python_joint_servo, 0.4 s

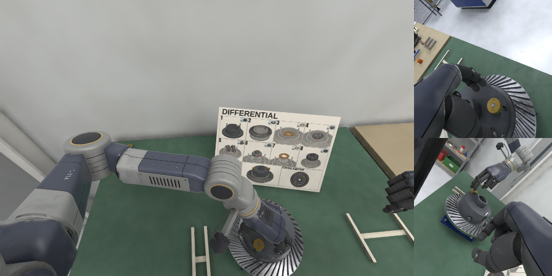R joints 84 82 -94 57 133 -114 -119, 325 -453 228, -5 33 -94, -17 93 33, 5, tips 15 32 124, 16 61 125, 7 43 74, -10 41 66, -21 39 60. L joints 10 69 -93 107 77 -58 -13, 250 -121 177, 0 0 -100, 31 95 0, 71, tips 15 -5 125, 24 -92 126, 6 -91 125, -10 -40 66, -21 -39 59. Torso joints 694. Base. Camera 112 2 703, 67 4 -74, 5 -100 0
right.servo_j([1.471, 1.436, -1.642, 1.002, 2.328, -1.992, -2.079])
right.gripper.move(0.005)
right.move_thumb(0.015, 0.032, 0.124)
right.move_index(0.016, 0.061, 0.125)
right.move_middle(0.007, 0.043, 0.074)
right.move_ring(-0.010, 0.041, 0.066)
right.move_little(-0.021, 0.039, 0.060)
left.servo_j([0.169, 1.211, -1.615, 1.869, 1.350, -1.006, -0.229])
left.gripper.move(0.071)
left.move_thumb(0.015, -0.005, 0.125)
left.move_index(0.024, -0.092, 0.126)
left.move_middle(0.006, -0.091, 0.125)
left.move_ring(-0.010, -0.040, 0.066)
left.move_little(-0.021, -0.039, 0.059)
torso.move(0.694)
base.move(0.000, 0.000, 0.000)

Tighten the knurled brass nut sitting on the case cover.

right.servo_j([1.470, 1.435, -1.642, 1.000, 2.327, -1.991, -2.080])
right.move_index(0.015, 0.061, 0.125)
right.move_middle(0.007, 0.043, 0.075)
left.servo_j([0.175, 1.176, -1.678, 1.970, 1.021, -0.993, 0.230])
left.gripper.move(0.040)
left.move_thumb(0.015, -0.020, 0.125)
left.move_index(0.023, -0.077, 0.125)
left.move_middle(0.006, -0.076, 0.125)
